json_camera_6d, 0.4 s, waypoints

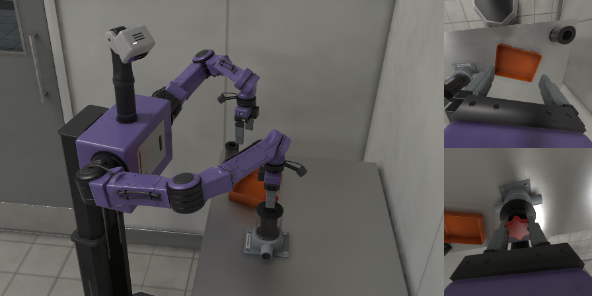R 156 164 1660, -2 84 55, -14 54 -83, 42. L 81 -52 1883, -2 84 55, 37 -50 78, 94. Base. Camera 1238, 2 -84 -55
{"right": {"position": [0.156, 0.164, 1.660], "rotation": [0.990, 0.095, -0.108, -0.142, 0.540, -0.830], "gripper": 0.042}, "left": {"position": [0.081, -0.052, 1.883], "rotation": [-0.929, -0.217, 0.301, 0.371, -0.504, 0.780], "gripper": 0.094}, "base": [0.000, 0.000, 0.000]}

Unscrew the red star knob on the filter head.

{"right": {"position": [0.156, 0.162, 1.659], "rotation": [0.975, -0.105, 0.197, 0.222, 0.537, -0.814], "gripper": 0.032}, "left": {"position": [0.081, -0.052, 1.882], "rotation": [-0.929, -0.217, 0.301, 0.371, -0.504, 0.780], "gripper": 0.094}, "base": [0.000, 0.000, 0.000]}
